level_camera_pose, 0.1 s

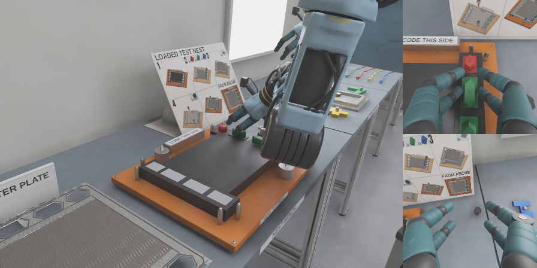R 308 177 1122, -44 76 47, 73 0 69, 50, tips 19 -33 131, 19 33 131, -19 33 131, -19 -33 131. L 121 361 867, -52 77 39, 61 1 80, 18, tips 19 19 130, 19 -15 130, -19 -20 131, -19 20 131. Base. Camera 449, 2 41 91, 100 -4 0
R577544531456576547573500569050t500500500i500500500m500500500r500500500 L530590467448577539561501580018t500500500i500500500m500500500r500500500 B500500500

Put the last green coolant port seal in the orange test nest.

L530581467448576539561501580046t500512501i500485501m500488500r500512500
